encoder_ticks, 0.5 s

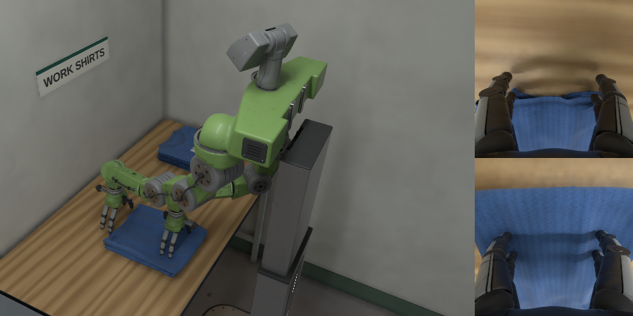R joints -42 -18 24 88 141 116 94, 311 11 829, 0 0 -100, 0 100 0, 126, tips 19 -74 147, 18 74 146, -18 74 147, -18 -74 147. L joints -20 31 15 31 157 88 -97, 589 3 831, 5 -6 -100, -1 -100 6, 126, tips 18 74 147, 18 -75 147, -18 -74 147, -18 74 146. Torso joints 829. Base. Camera -308 1130 2195, 27 -76 -59, -91 -40 9
1567,1843,2325,3054,3654,3372,3113,126,19,-74,147,18,74,146,-18,74,147,-18,-74,147,1820,2402,2224,2405,3830,3045,950,126,18,74,147,18,-75,147,-18,-74,147,-18,74,146,829,0,0,2048

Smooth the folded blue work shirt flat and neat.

1566,1847,2318,3049,3661,3359,3121,126,19,-74,147,18,73,146,-18,74,147,-18,-74,147,1833,2389,2227,2417,3861,3036,936,126,18,74,147,18,-74,147,-18,-74,147,-18,73,146,829,0,0,2048
